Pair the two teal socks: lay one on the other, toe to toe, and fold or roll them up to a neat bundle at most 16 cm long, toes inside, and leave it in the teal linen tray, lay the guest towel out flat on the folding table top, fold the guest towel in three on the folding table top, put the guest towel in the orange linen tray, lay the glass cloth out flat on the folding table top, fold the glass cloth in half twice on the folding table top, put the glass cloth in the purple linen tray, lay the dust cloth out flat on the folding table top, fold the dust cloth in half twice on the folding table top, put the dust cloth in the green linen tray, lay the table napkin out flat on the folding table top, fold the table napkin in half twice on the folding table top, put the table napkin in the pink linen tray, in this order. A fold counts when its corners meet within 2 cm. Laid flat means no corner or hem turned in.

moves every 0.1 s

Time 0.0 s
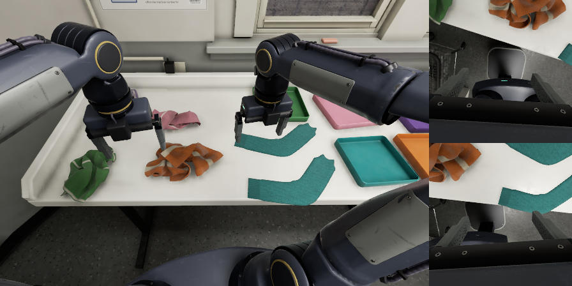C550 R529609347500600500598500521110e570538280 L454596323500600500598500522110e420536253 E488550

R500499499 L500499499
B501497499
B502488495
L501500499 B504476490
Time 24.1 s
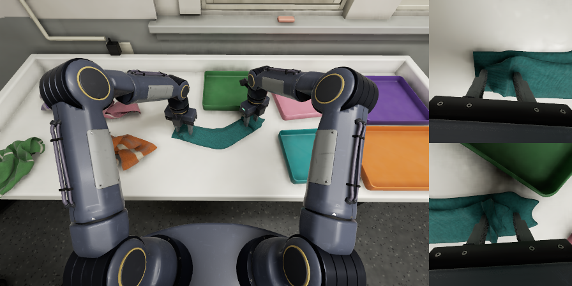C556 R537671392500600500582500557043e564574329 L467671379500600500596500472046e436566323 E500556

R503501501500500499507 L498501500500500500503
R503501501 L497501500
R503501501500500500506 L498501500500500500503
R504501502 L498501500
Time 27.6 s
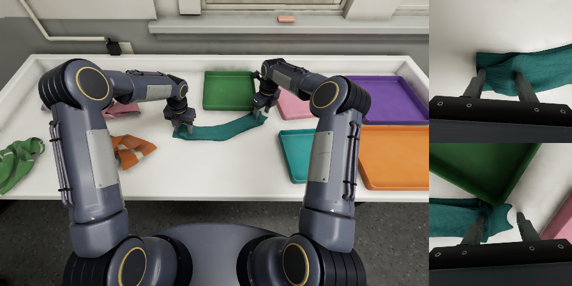C556 R549671402500600499583501556056e567582332 L466671379501600500596499472052e435567324 E500556

R489501491
R490498491
R491495492
R491491494
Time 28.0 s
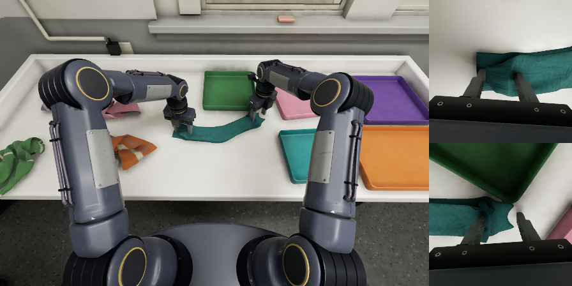C556 R546670399500600499583500557056e566579331 L466671379501600500596499472052e435567324 E500556

R492487495
R494487496
R497490497
R499495498
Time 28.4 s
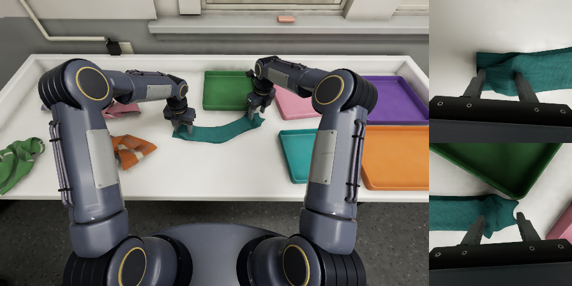C556 R543666398500600500582500557056e565575329 L466671379501600500596499472052e435567324 E500556

hold
hold
R495501495500503500503 L497494500
R491503490501506500496 L495487501500500501497
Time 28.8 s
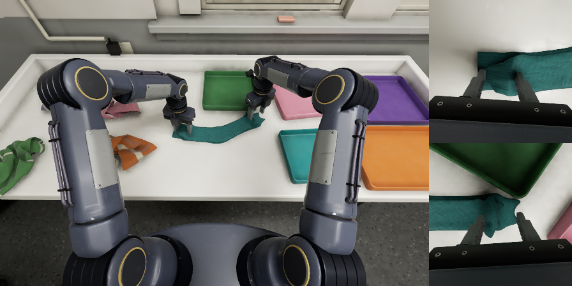C556 R542666396500600499584500554056e565575329 L465670379501600499596499472052e435566323 E500556

R490504488501508500500 L492480502
R493504490501508500500 L490478502500500500493
R496505494500506500500 L485480503500499500500
R498505498 L482484504500498500496
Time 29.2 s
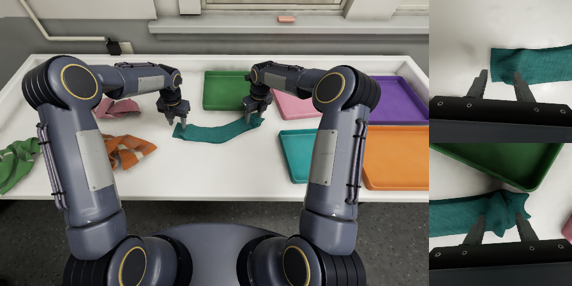C556 R539668393500600500589500546052e564573328 L462663381500600499596500472045e433563320 E500556

R499505499 L478487504
R500505499 L473488504500498500496
R500504499 L469490504
R500503499 L468492504500498501500
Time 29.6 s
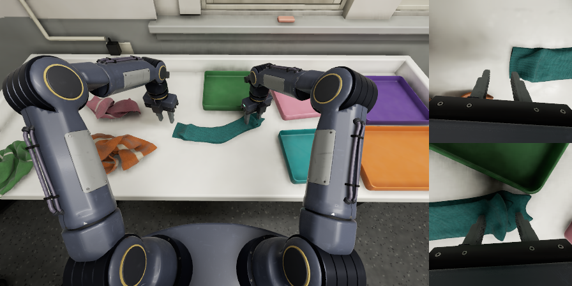C556 R539670393500600500589500546052e563574328 L451658383500600500597500475036e428562318 E500556

R500502499 L472495503
L479497502
R501500499 L489499501501499500500
L497500500501499500503
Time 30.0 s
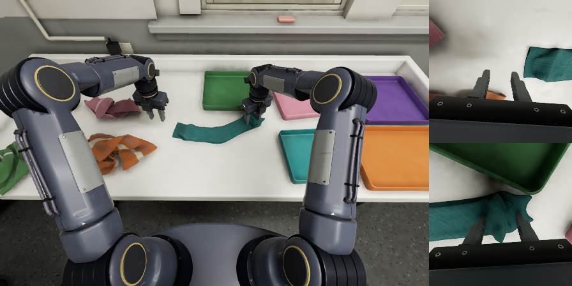C556 R539671393500600500589500546052e564574329 L442657384500600500597500477036e425562316 E500556

L500500499500500500500
L500499499
hold
L501499499500500500494
hold
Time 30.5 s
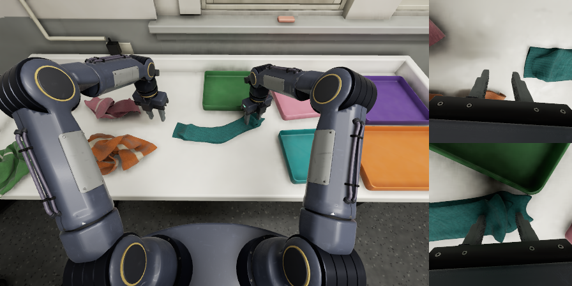C556 R539671393500600500589500546052e564574329 L442657384500600500597500476039e425562316 E500556

hold
L500499499500500500505
hold
hold
R500500499
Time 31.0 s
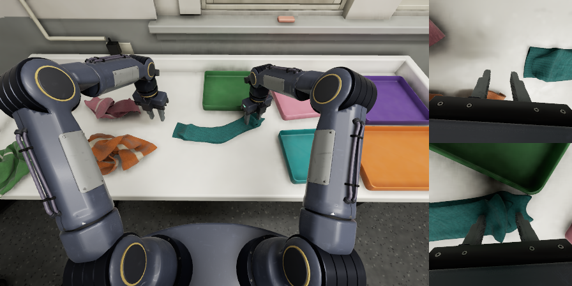C556 R539671393500600500589500546052e564574329 L442657384500600500597500476034e425562317 E500556

R500502499
R500503499
R501503499
R500502498500500500493
R498502497
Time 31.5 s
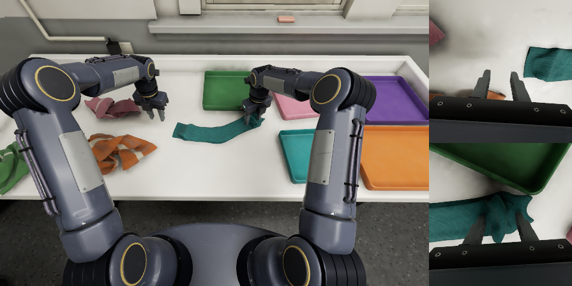C556 R539672393500600500589500546052e564575329 L442657384500600500597500476034e425562317 E500556

R497502497500500500486
R496502497
R497502497500500499485
R497502497
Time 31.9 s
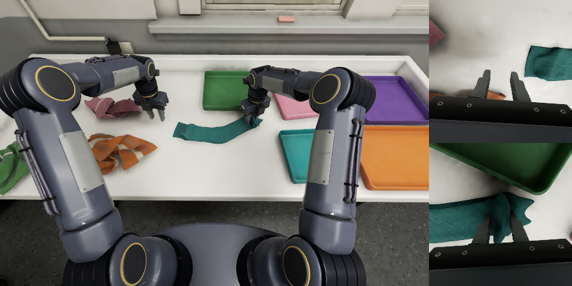C556 R538672393500600500589500546030e563574329 L442657384500600500597500476034e425562317 E500556

R497502497500500499492
R496503496
R497502497500500500493
R496502496
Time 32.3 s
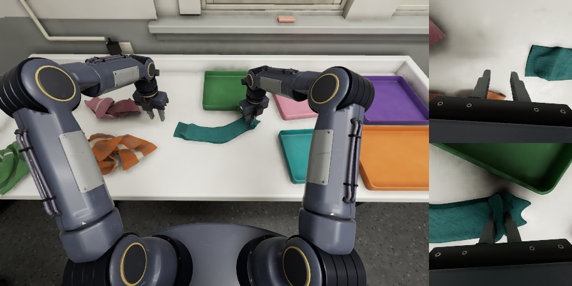C556 R536672392500600500589500546015e562574329 L442657384500600500597500476034e425562317 E500556

R497503497500500500494
R496502496
R497502497500500500495
R496503496500500500495
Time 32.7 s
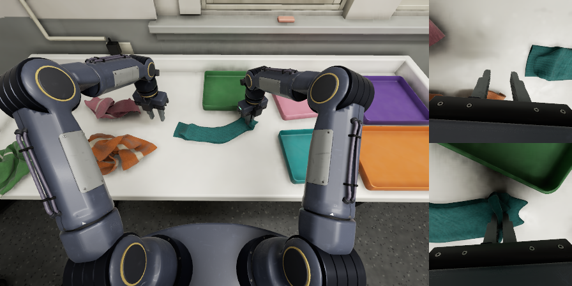C556 R535672391500600500589500546006e562573329 L442657384500600500597500476034e425562317 E500556

R497502497
R498502497
hold
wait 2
R498497497500500499500 L497498499
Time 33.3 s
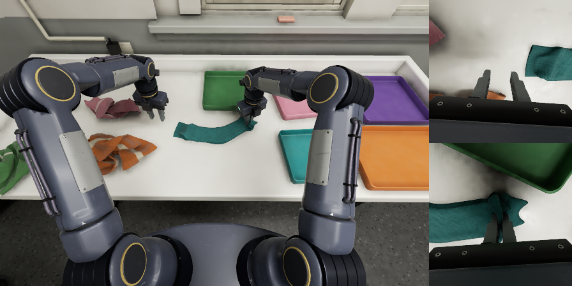C556 R534672391500600500589500546006e561573328 L442657384500600500597500476034e425562317 E500556

R496491497500501498500 L494496500
R493484496501502498500 L490495501
R491479496502502497500 L489494501
R489478494502502496500 L487494501
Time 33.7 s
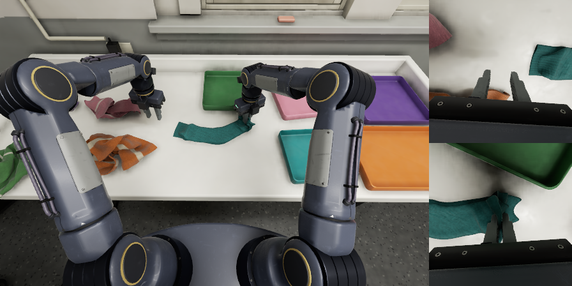C556 R532666390503600501590497544006e559569326 L438655385500600499597500476034e423562316 E500556

R486480494502502496500 L487494501
R485482494502503495500 L487495501
R483483493503504493500 L487495501
R481485491503504492500 L486495501
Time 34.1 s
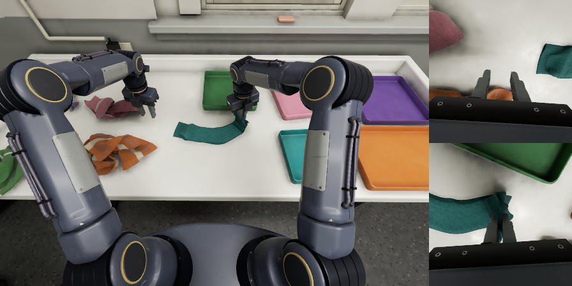C556 R526659387511599504591488540006e552564323 L433653385500600499597500476034e421562315 E500556

R480487491504504492500 L486495501
R479491491504504492500 L487496500
R479495491504504492500 L488496499
R478499491504504491500 L488496499
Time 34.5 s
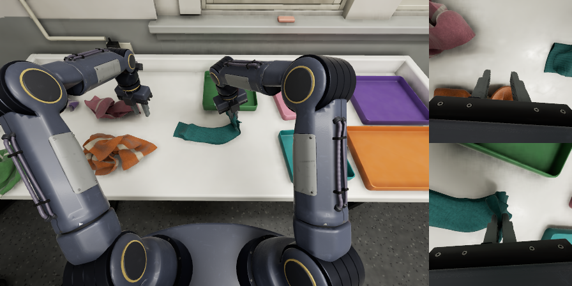C556 R518655384521597508591478535006e542561321 L428652386500600500597500476034e419562314 E500556

R478502491505504491500 L488496500
R478505490505504491500 L488497499
R478507490506504491500 L488497499
R479508491506504491500 L490497499
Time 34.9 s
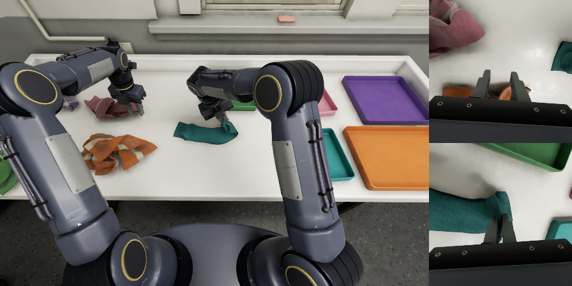C556 R508657380535593514589462527006e529563319 L422651386500600500597500476034e418562313 E500556

R480509491505504491500 L492498499
R482512491504503492500 L495498499
R484514492504502493500 L496499499
R486517493504502493500 L498499499
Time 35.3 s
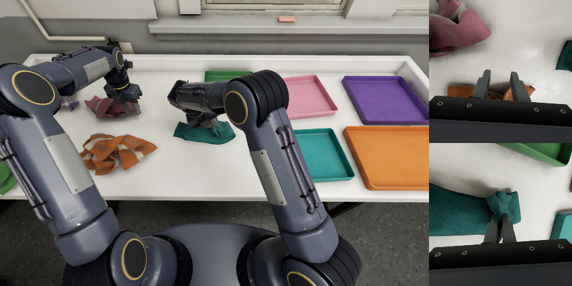C556 R501661378546587517585452521006e516568317 L420650386500600500597500476034e417562313 E500556

R487518494504502494500 L499499499
R491515496503501495500 L500499499
R494511496503501497500
R498506498
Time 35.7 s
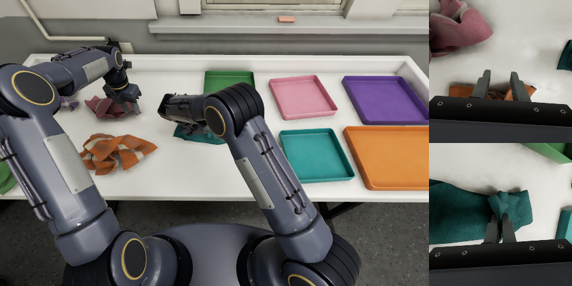C556 R495668376553582521581443516006e508574317 L419650386500600500597500476034e417563313 E500556

hold
hold
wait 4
L502499499
hold
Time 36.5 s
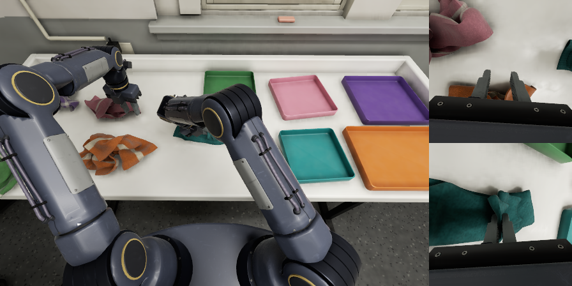C556 R495669376553582521581443515006e508575317 L419650386500600500597500476034e417563313 E500556

hold
hold
R503497499500500500514
R505494499500500500519
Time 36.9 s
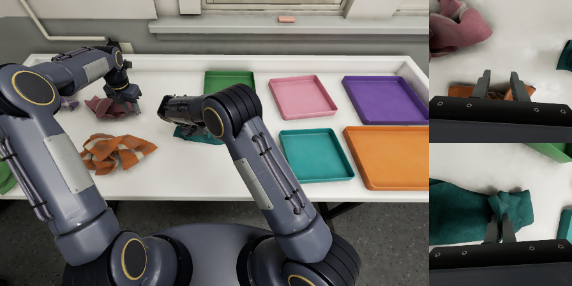C556 R496668375554582521581443515006e508574317 L419650386500600500597500476034e417563313 E500556

R505491499
R502489499
R499488498
R497487497500500500500
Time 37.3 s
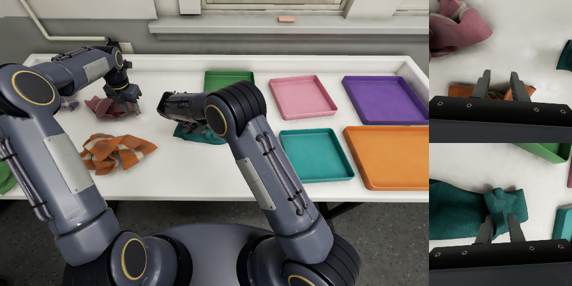C556 R496664375554582521581443515025e509572316 L419650386500600500597500476034e417563313 E500556

R494487496
R492488496
R491491496
R493494496500500500504
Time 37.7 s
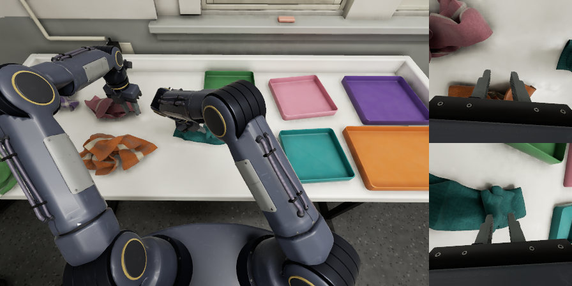C556 R493660374554582521581443515025e508570314 L419650386500600500597500476034e417563313 E500556

R496497497
hold
R501499499
R501499499500500500497
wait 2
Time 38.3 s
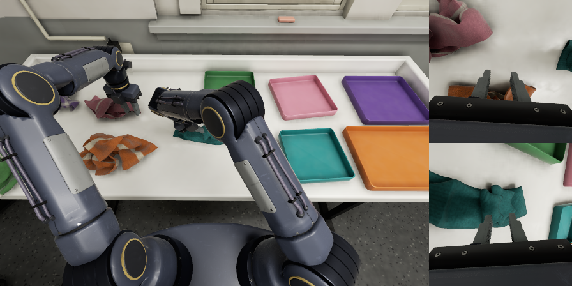C556 R491660374554582521581443515029e507570314 L419650386500600500597500476034e417563313 E500556

R501499499500500500507
hold
R504497500499500502503 L503499498
R508493501499501505500 L508499497
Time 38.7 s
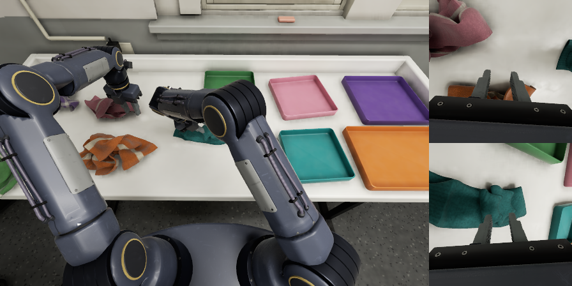C556 R492659374553582520581444516029e508570314 L419650386500600500597500476034e417562313 E500556

R514488503498501509506 L516500496500500501505
R520483504496501513500 L522501495
R526481504495502516505 L526503495500500500504
R529482503495502516500 L528504495
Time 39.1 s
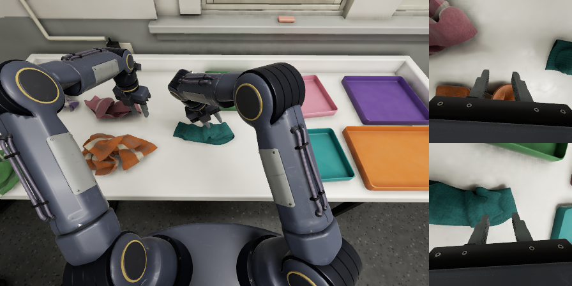C556 R499653376539591515590459516040e522561315 L427651385499600499597500477039e420561313 E500556

R531485501495502514507e548483502 L529505495
R534486499496503512500e546486500 L528506495500500498500
R537487498497503510507 L529508495500500497500
R539488497497503509500 L530509495500499497500
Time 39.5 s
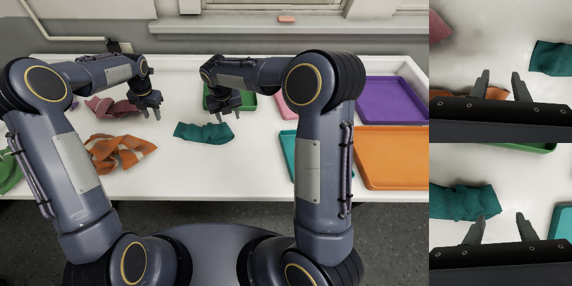C556 R512648376522597509596477515054e541554314 L438654383502600499597498477038e423560314 E500556

R544489496497503509507 L533511495500500497500e506506508
R548490495497503509500 L533512496500500497500
R551490495497503510506 L532515496500500497500
R553491494496503510500 L533516496499499497500
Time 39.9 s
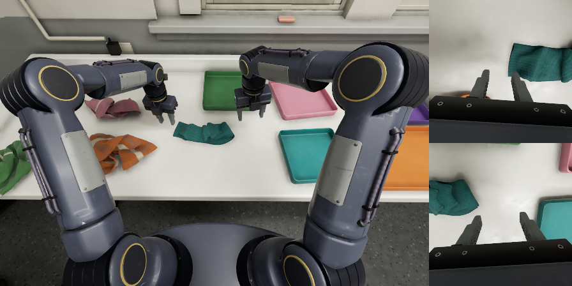C556 R532643375509600504599490512067e558550309 L452660382506600499597494477038e426562318 E500556

R547493494497502508503 L530514496
R536495494498501506500 L522511497500500498500
R523496496499501503500 L514507497
R510498498499501501500
